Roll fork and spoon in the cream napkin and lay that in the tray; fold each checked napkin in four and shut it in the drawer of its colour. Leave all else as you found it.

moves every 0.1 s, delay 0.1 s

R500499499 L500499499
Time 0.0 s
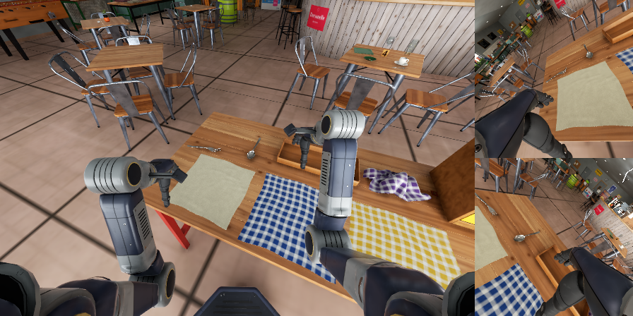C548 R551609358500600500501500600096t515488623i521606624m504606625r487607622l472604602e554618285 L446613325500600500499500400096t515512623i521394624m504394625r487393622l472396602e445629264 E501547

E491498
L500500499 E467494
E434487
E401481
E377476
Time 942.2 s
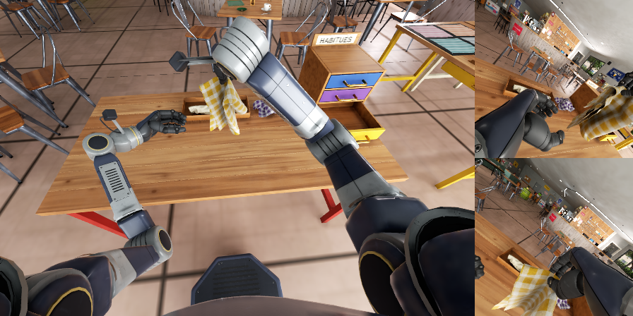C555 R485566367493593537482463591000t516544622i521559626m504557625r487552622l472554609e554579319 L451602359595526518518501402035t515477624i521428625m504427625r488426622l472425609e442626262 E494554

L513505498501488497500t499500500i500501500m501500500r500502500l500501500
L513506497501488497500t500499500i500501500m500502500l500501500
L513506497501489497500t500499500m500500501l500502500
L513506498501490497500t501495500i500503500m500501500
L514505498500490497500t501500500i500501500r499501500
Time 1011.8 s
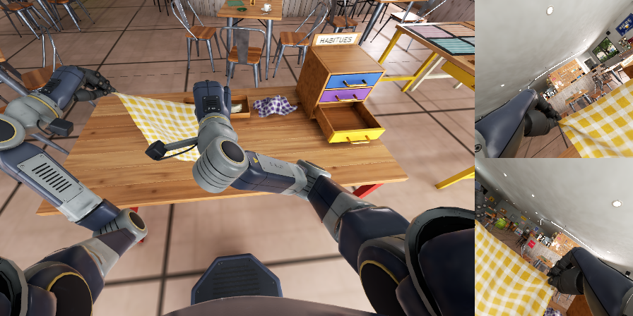C555 R474569341486568572492427568000t515546624i522552626m504552627r488547622l473549609e540601307 L405569357522567571487574434000t513452623i522451625m507445628r487453622l472451609e422616275 E494554

R478502488501503499500e474492501 L479501500
R479501489501503499500 L480501500500499502500
R481501490501503499500e475498494 L482501501
R483501491501503499500e476503489 L484501501501499502500
R485501491500503499500e478506486 L485500500
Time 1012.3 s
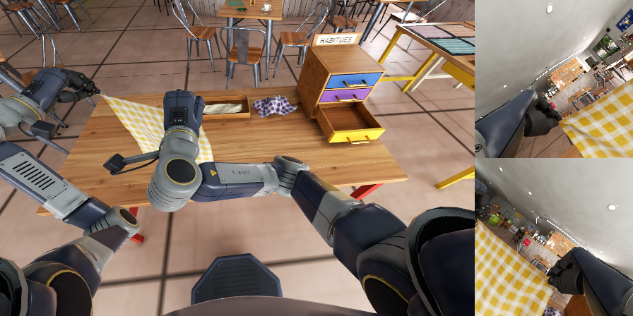C555 R461570335492567574495426567000t515547624i522552626m504552627r488547622l473549609e526598305 L394570357519567572486574435000t513451623i522451625m507445628r487453622l472451609e418614276 E494554

R487501492500502500500e481506486 L487499500500499502500
R490501493500502500500e486505489 L489500500
R493501495501502499500e489503492 L491501500500499501500
Re495502495
R502500499
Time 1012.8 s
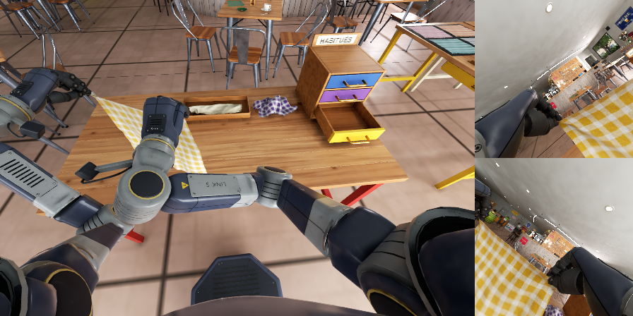C555 R454571332496566575496425566000t515547624i522552626m504553627r488547622l473549609e518600300 L388571358517567572485574435000t513451623i522451625m507445629r487453622l472451609e416612277 E494554

hold
hold
hold
hold
hold
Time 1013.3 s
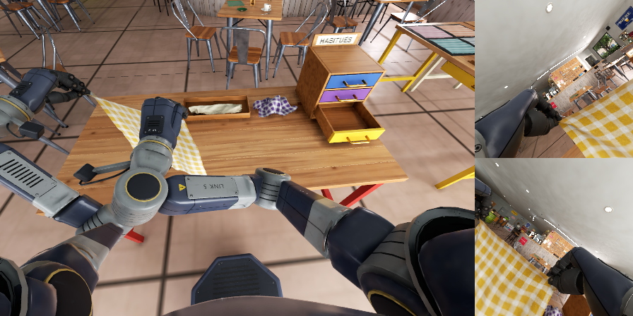C555 R454571332496566575497425566000t515547624i522552626m504553627r488547622l473549609e518601300 L388571358517567572485574435000t513451623i522451625m507445629r487453622l472451609e416612277 E494554

B500500499
B500502494
B500505486
B500508476
B499511468
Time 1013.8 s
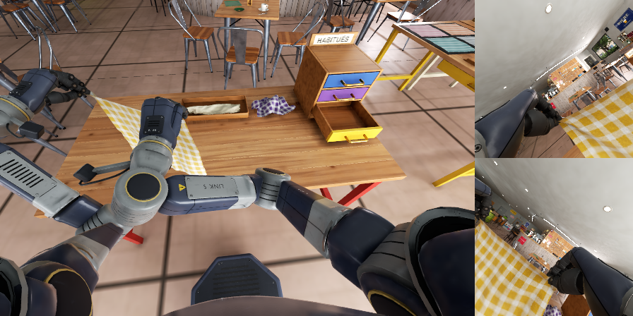C555 R454571332496566575497425566000t515547624i522552626m504553627r488547622l473549609e518601299 L388571358517567572485574435000t513451623i522451625m507445629r487453622l472451609e416612278 E494554

L499499500 B499513459
B500516452
B500518444
B500520438
B500522432
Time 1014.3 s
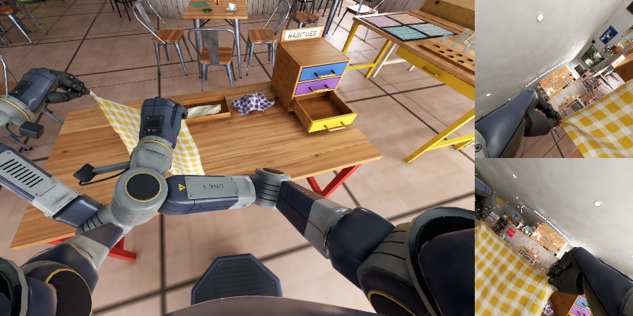C555 R454571332496566575496425566000t515547624i522553626m504553627r488547622l473549609e519601299 L388571358517567572485574435000t512451623i522451625m507445629r487453622l472451609e416612279 E494554

B500524428
B500525424
R503499499 B500526421
B500526419
B500526419
